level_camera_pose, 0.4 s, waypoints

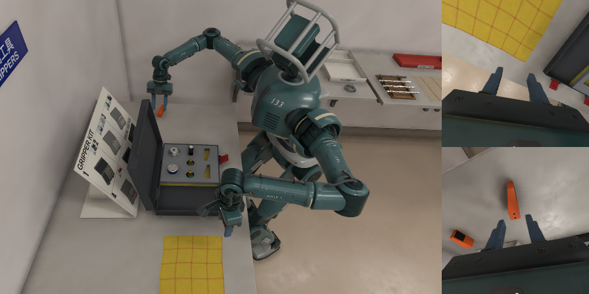R -207 949 1171, -3 94 -34, 100 1 -8, 41. L 88 847 502, 0 100 0, -29 0 96, 50. Base. Camera 999, 6 71 70, 100 -9 0
R448737543497594466600501492041 L522712376500600500471500596050 B500500500

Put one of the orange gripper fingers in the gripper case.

R448742543497594466600500492033
